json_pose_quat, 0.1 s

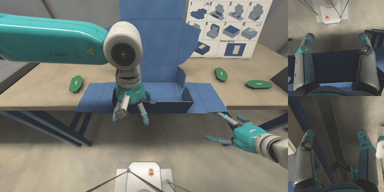R 297 -310 742, 65 -1 -76, -39 86 -34, 126, tips 0 -72 124, 73 0 123, 0 73 123, -73 0 123. L 340 38 813, -2 0 -100, -63 78 1, 126, tips 0 74 123, 73 0 123, 0 -73 122, -73 0 123. Base. Head 0 50. Camera 152 0 1107, 64 0 -77, 0 -100 0
{"right": {"position": [0.297, -0.310, 0.742], "rotation": [0.330, -0.251, 0.905, -0.095], "gripper": 0.126, "thumb": [0.000, -0.072, 0.124], "index": [0.073, 0.000, 0.123], "middle": [0.000, 0.073, 0.123], "ring": [-0.073, 0.000, 0.123]}, "left": {"position": [0.340, 0.038, 0.813], "rotation": [0.009, 0.334, -0.943, -0.004], "gripper": 0.126, "thumb": [0.000, 0.074, 0.123], "index": [0.073, 0.000, 0.123], "middle": [0.000, -0.073, 0.122], "ring": [-0.073, 0.000, 0.123]}, "base": [0.000, 0.000, 0.000], "head": [0.000, 0.874]}

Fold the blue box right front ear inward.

{"right": {"index": [0.072, 0.000, 0.123]}, "left": {"position": [0.338, 0.040, 0.805], "rotation": [0.025, 0.331, -0.943, -0.009], "gripper": 0.118, "thumb": [0.000, 0.073, 0.123], "index": [0.072, 0.000, 0.122], "middle": [0.000, -0.067, 0.124], "ring": [-0.066, 0.000, 0.126]}}
